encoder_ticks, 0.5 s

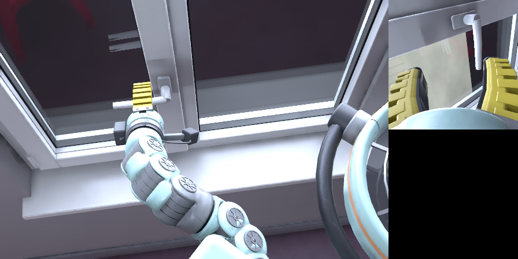R joints 16 5 28 31 22 -29 -40, 640 -268 1335, 58 -60 -55, -38 40 -83, 63. Torso joints 980. Camera 212 46 2299, 30 -31 -90, -79 -62 -5
2233,2105,2372,2395,2300,1723,1590,63,980

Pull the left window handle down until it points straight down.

2230,2105,2370,2395,2295,1723,1588,62,928
